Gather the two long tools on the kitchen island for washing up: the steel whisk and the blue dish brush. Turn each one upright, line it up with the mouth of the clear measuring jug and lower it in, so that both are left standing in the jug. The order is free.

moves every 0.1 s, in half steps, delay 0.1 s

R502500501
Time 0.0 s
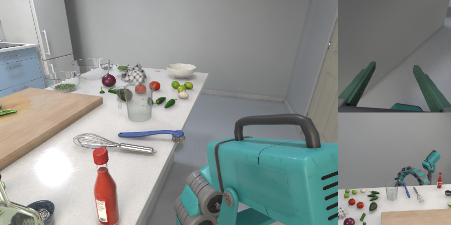C525 R547653433439562550579537550080e542595364

R502494501
R502482501e500484500
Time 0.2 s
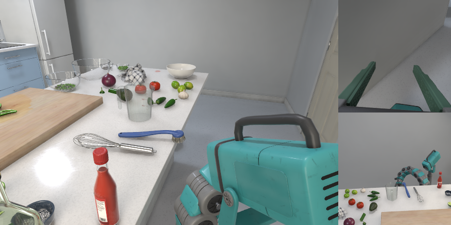C525 R547652433439562550579536550080e542595364

R501468503e500468500
R501458503e500458500
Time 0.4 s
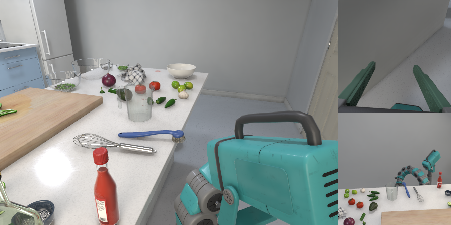C525 R547648433440562550579536550080e542591364

R502450501e498456499
R502452501e498458499
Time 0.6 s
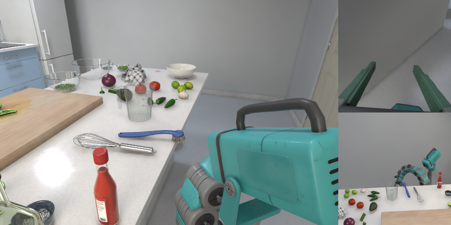C525 R547643433440562550579536550080e542586364

R502460501e500460500
R502462501e500460500
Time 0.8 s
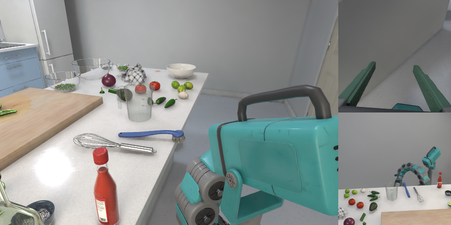C525 R547638433440562550579536550080e542582364

R502460501e500460500
R501460503e500460500
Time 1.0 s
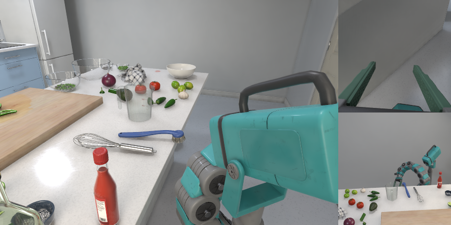C525 R547635433440562550579536550080e542580364

R501464503e500460500
R500474500e502464501
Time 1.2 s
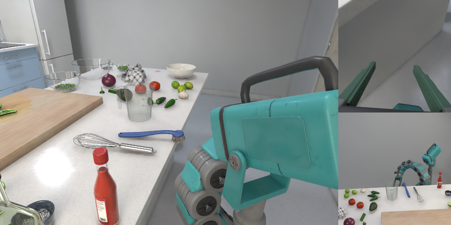C525 R547631433440562550579536550080e542575364

R500488500e500480500
hold
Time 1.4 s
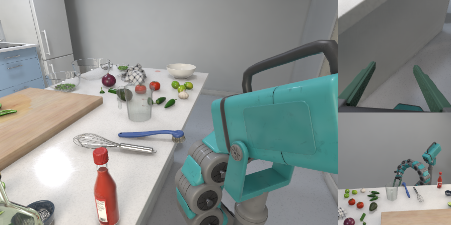C525 R547628433439562550579536550080e542570364

hold
R511494514499498506470e534494498
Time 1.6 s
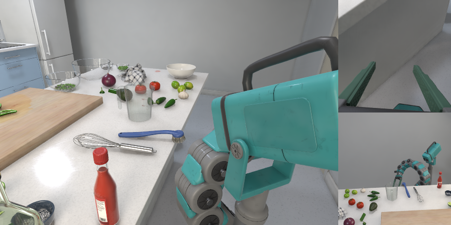C525 R547628433439562550579536550080e542570364

R521488527501496513500e568488509
R526480544503494523500e593488526
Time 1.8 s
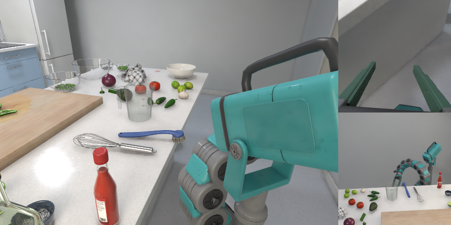C525 R549627436436559549576540551080e550569365

R524474559509492528500e602494545
R519470561517490530500e590502549
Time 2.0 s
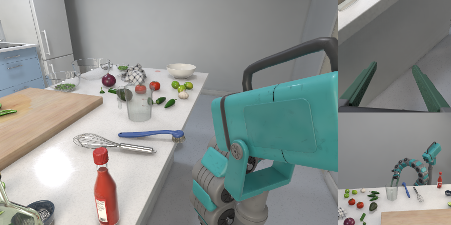C525 R551625440430553548571545554071e555568367

R505464557523490528500e576510536
R495458550529492524500e575512509
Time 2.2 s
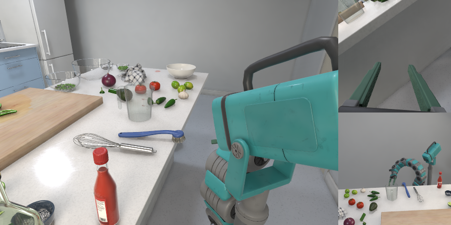C525 R553622447423541548564548560053e566568373

R489454545530494522500e590518481
R482450540530496520500e589524467
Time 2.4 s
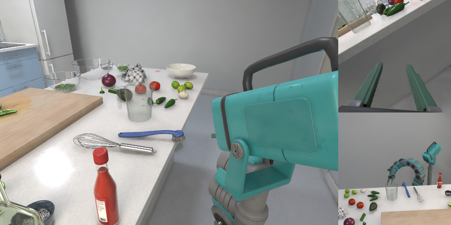C525 R551616453417526550556546569050e579571374

R477446536534498517500e567526477
R474442534535500515500e545524487
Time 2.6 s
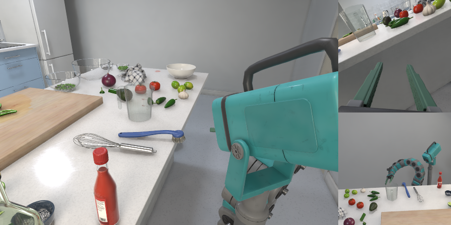C525 R549611456415517550552543574050e584572372

R468438532535502515500e535524491
R463432529535506515500e528524491
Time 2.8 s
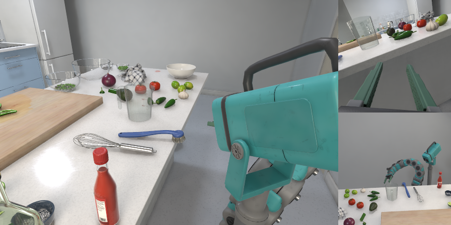C525 R546605460414506551550536579050e590575372

R456428526535506515500e526524492
R448426523534508513500e520526494
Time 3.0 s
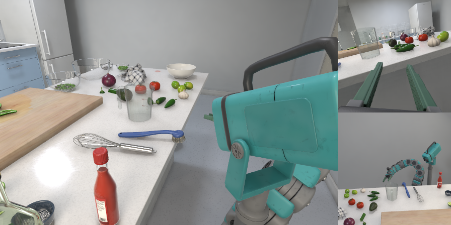C525 R542598463415494553549528582050e593577371

R438424521532512512500
R425426515526514510500
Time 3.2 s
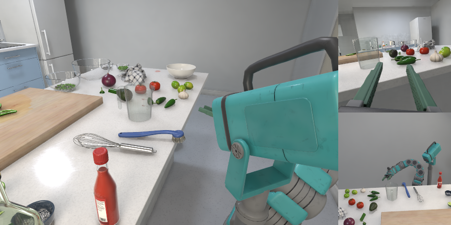C525 R534587467418481554551518584050e596581371

R420436508517514505500
R420454497506512501500
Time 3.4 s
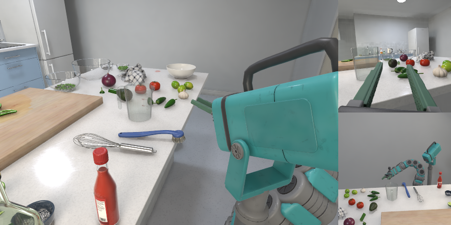C525 R525580468421475556555513583050e596582372

R422470489499510497500e488500488
R426480485494510495500e490496489
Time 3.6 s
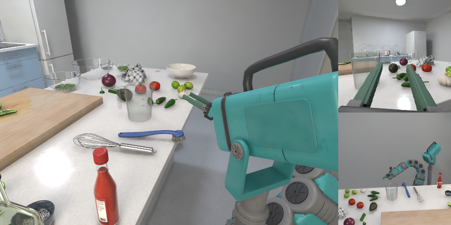C525 R517577467423476559557513581050e594582371

R432488476488508492500e485488480
R437494470484506491500e479480473
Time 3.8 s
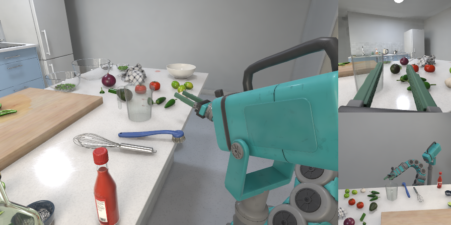C525 R511575466424479561559514579050e594582371

R442496468484506491500e479478473
R451496463484504491500e489480475
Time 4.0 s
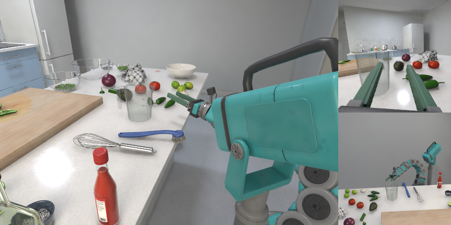C525 R504575463424485563561517577050e591580368

R459498460484502493500e502486481
R462500461485502494500e504488491
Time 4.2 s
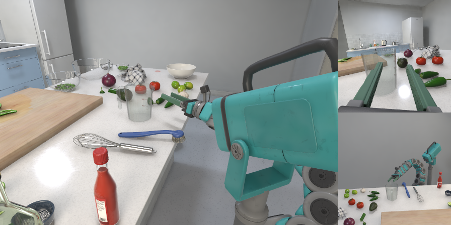C525 R498575457424493565562520575050e591577366

R460502458486502492500e510490502
R459504455487498490500e513492515
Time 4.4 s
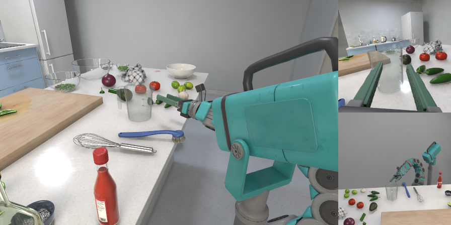C525 R495575454424496565563522574050e591577366

R459508453487496490500e511492520
R459508453490496489500e505488524
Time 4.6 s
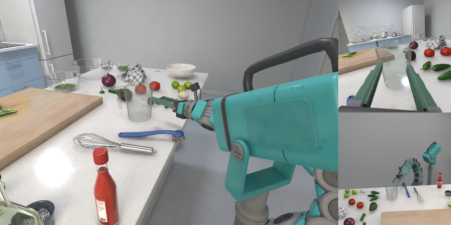C525 R490576449423503564563523575050e593576368

R459508455494492484500e504490539
R457510455497488481500e500492548
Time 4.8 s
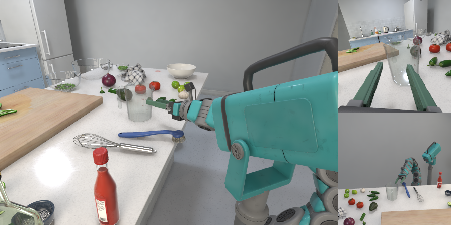C525 R485577444422508562562522575050e594575370

R457512455498488479500e492492551
R458512457500486476500e488492561
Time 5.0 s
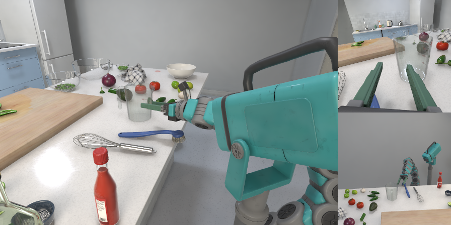C525 R479579437419517557559517579050e594574379

R459514460501482474500
R465516465501480472500
